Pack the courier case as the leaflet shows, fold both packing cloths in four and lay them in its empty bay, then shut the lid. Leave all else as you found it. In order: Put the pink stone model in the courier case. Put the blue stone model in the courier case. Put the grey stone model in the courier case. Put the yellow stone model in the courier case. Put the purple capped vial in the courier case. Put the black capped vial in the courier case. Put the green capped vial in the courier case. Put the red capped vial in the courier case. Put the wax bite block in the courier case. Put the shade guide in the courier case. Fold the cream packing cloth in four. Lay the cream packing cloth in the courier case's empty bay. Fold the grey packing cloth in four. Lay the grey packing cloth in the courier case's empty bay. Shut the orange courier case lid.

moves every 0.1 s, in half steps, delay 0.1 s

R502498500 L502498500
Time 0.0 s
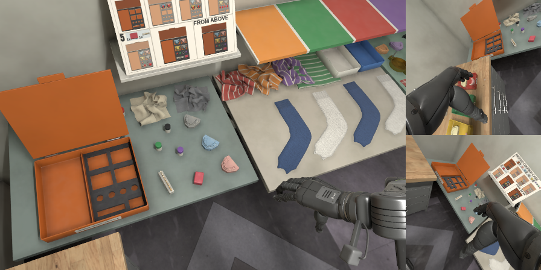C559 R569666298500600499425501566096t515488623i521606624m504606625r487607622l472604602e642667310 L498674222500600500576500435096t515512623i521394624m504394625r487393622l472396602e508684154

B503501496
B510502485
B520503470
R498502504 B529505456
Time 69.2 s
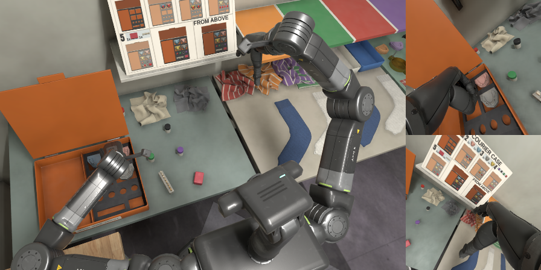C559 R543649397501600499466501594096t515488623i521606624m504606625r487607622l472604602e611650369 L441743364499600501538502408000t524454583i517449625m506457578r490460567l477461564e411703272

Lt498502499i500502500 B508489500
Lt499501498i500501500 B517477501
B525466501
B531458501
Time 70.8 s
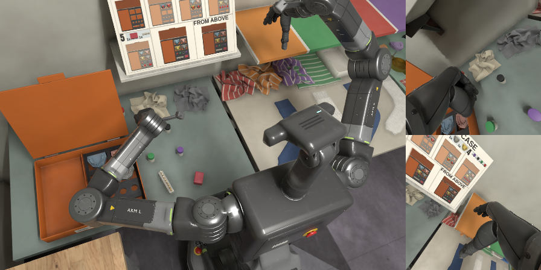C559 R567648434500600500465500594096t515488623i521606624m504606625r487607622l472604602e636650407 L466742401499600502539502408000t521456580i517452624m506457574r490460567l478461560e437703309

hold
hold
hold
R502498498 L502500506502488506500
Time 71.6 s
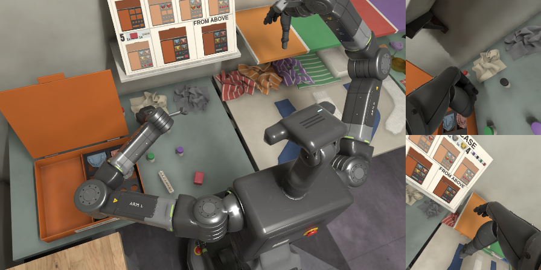C559 R568649435500600499465501594096t515488623i521606624m504606625r487607622l472604602e636650407 L466743405492600502551506414000t521456580i517452624m506456574r490460567l478461560e438705316

L501502520503470516500
L499500520503470516500
L499500520503470516500
L499502520503470516500
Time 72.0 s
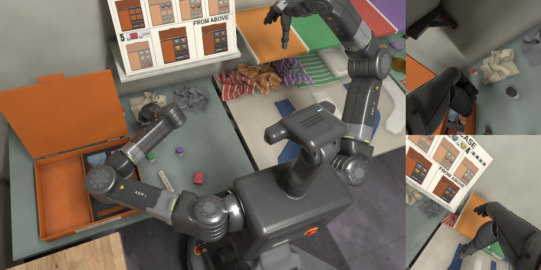C559 R568648435500600499465501594096t515488623i521606624m504606625r487607622l472604602e637650407 L465744409479598500568515428000t521456580i517452624m506456574r490460567l478461560e442707329

L499504520503470516500
L497504518503470516500e529502552
L493504518501470516500
L489506519499470516500e531494550
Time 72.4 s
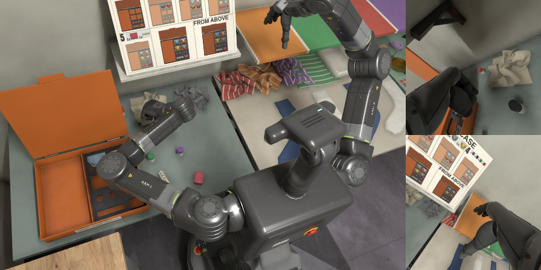C559 R568649435500600499465501594096t515488623i521606624m504606625r487607622l472604602e637650407 L464745414469595496580524445000t521456580i517452624m506456574r490460567l478461560e448709340

L485510521499470516500e531470552
L476510522497470516500e531452552
L470510524495468514500e535458550
L466512522493468512500e537474547
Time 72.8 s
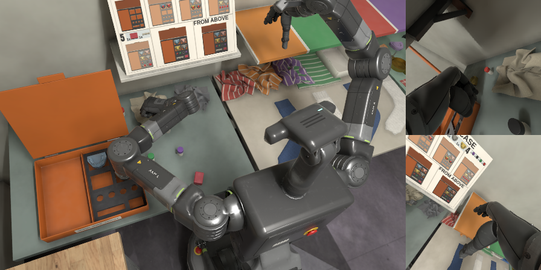C559 R568648435500600499465501594096t515488623i521606624m504606625r487607622l472604602e637650407 L460747418460591487587533464000t521456580i517452624m506456574r490460567l478461560e454704351

L463514520493470512500e541486545
L463516520493470514500e545496543
L465514520495470514500e551506544
L465514518495470514500
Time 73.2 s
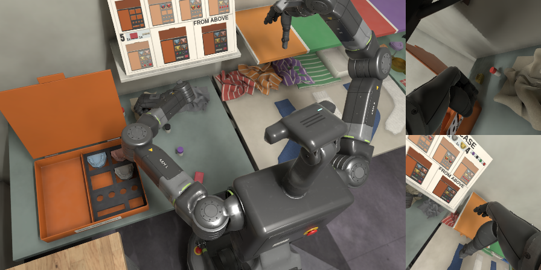C559 R568648435500600499465501594096t515488623i521606624m504606625r487607622l472604602e637650407 L451751423456586472590540483000t521456580i517452624m506456574r490460567l478461560e463700361

L465512516495472512500
L477508509495482508500
hold
hold
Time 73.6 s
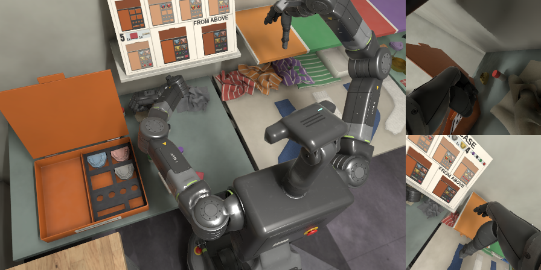C559 R568649435500600499465501594096t515488623i521606624m504606625r487607622l472604602e637650407 L445754426456581460588547498000t521456580i517452624m506456574r490460567l478461560e474704369

hold
hold
hold
hold
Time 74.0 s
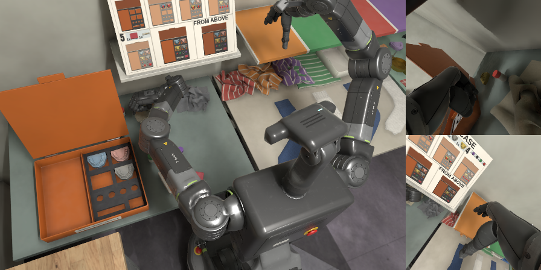C559 R568648435500600499465501594096t515488623i521606624m504606625r487607622l472604602e637650407 L445753426456581460588547498000t521456580i517452624m506456574r490460567l478461560e474704369

L498498498
hold
hold
hold
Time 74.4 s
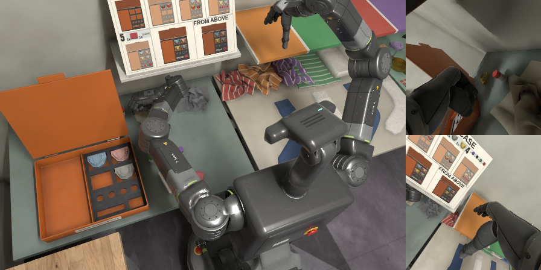C559 R568649435500600499465501594096t515488623i521606624m504606625r487607622l472604602e637650407 L444754426456581460588547498000t521456580i517452624m506456574r490460567l478461560e474704369

L478502495
L456508491500498502500
L445508488
L447508488502498502500
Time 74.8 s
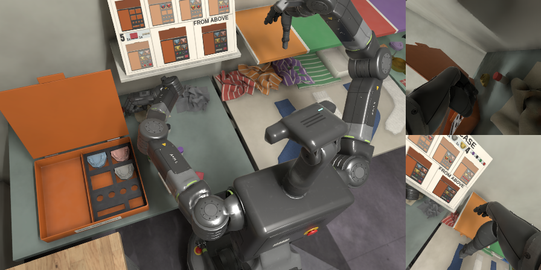C559 R568649435500600499465501594096t515488623i521606624m504606625r487607622l472604602e637650407 L438755425456580460588548499000t521456580i517452624m506457574r490460567l478461560e473704368

L447508488502498502500
L447510490500498502500
L445510488500498504500
L447510486
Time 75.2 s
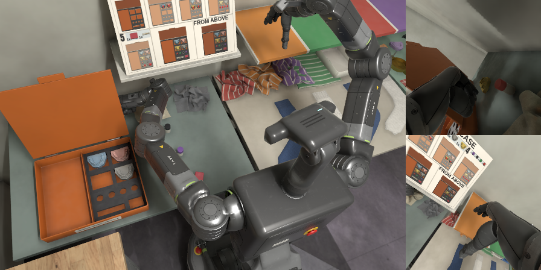C559 R568648435500600499465501594096t515488623i521606624m504606625r487607622l472604602e637650407 L427757423456580459587549500000t521456580i517452624m506457574r490460567l478461560e470706366

L451508485
L455506485
L459506485e492500497
L461506485
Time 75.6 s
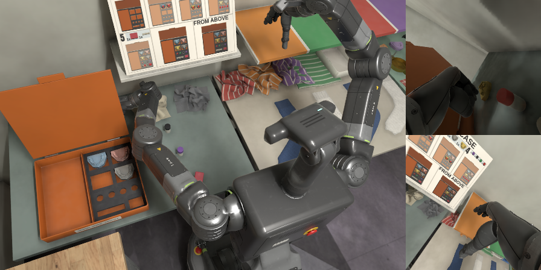C559 R568648435500600499465501594096t515488623i521606624m504606625r487607622l472604602e637650407 L416759420455579459587550501000t521456580i517452624m506456574r490460567l478461560e468708364

L461502485
L461504485
L463506485
L463506484
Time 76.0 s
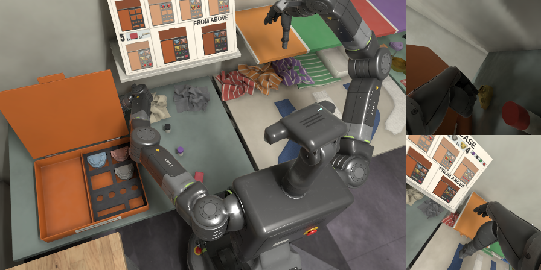C559 R568648435500600499465501594096t515488623i521606624m504606625r487607622l472604602e637650407 L407761417455579459587550501000t521456580i517452624m506457574r490460567l478461560e467708362

L463506484
L465504486
L479502491
hold
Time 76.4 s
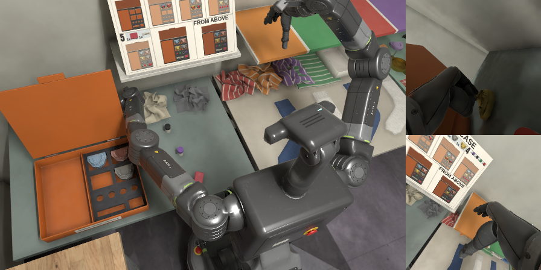C559 R568648435500600499465501594096t515488623i521606624m504606625r487607622l472604602e637650407 L399763414455579459587550501000t521456580i517452624m506456574r490460567l478461560e466710361

hold
L502496498500498502500
hold
L502498498500500500500
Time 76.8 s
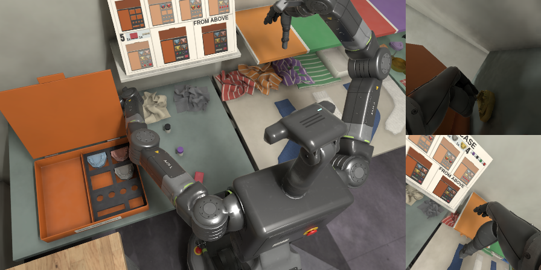C559 R568648435500600499465501594096t515488623i521606624m504606625r487607622l472604602e637650407 L399763414455579459586550501000t521456580i517452624m506457574r490460567l478461560e466711361

hold
hold
hold
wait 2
L502496496
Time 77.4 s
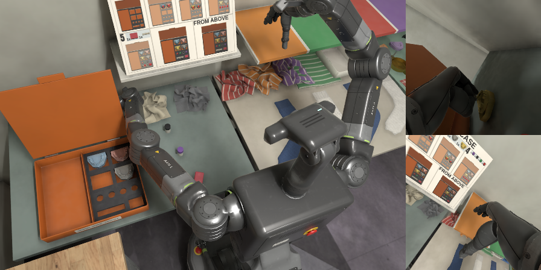C559 R568648435500600499465501594096t515488623i521606624m504606625r487607622l472604602e637650407 L399763414455579459587550501000t521456580i517452624m506457574r490460567l478461560e466711362

hold
L502496498
hold
hold
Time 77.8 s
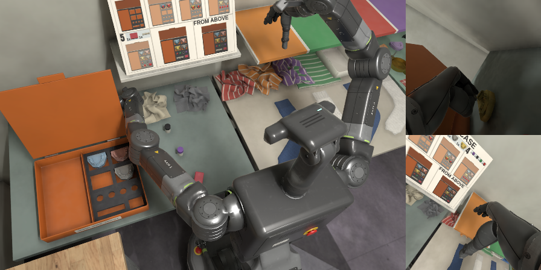C559 R568648435500600499465501594096t515488623i521606624m504606625r487607622l472604602e637650407 L399763414455579459587550501000t521456580i517452624m506457574r490460567l478461560e466711361

L506502496500500498500
L508506497500500496500
L508508495500500494500
L506508496
